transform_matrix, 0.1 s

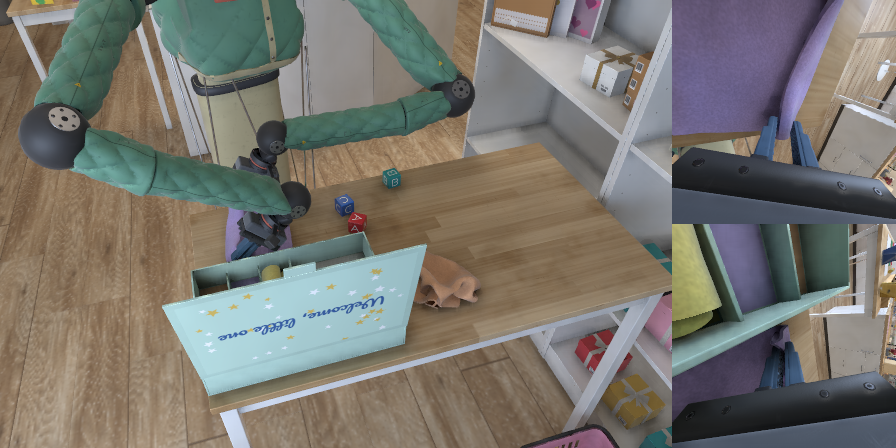R 564 -221 25, -11 -72 -68, -10 -67 73, 5. L 384 -154 44, -9 -53 -85, -13 -84 53, 20. Base. Camera 1492 -335 962, -67 28 -68, 42 91 -4
right matrix: 0.988 -0.103 -0.111 0.564 -0.151 -0.673 -0.724 -0.221 0.000 0.732 -0.681 0.025; gripper: 0.005
left matrix: 0.988 -0.129 -0.085 0.384 -0.155 -0.835 -0.528 -0.154 -0.003 0.535 -0.845 0.044; gripper: 0.020
base: 0.000 0.000 0.000

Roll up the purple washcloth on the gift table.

right matrix: 0.989 -0.103 -0.111 0.564 -0.151 -0.671 -0.726 -0.222 0.000 0.735 -0.679 0.026; gripper: 0.000
left matrix: 0.988 -0.143 -0.060 0.384 -0.155 -0.909 -0.388 -0.156 0.001 0.393 -0.920 0.057
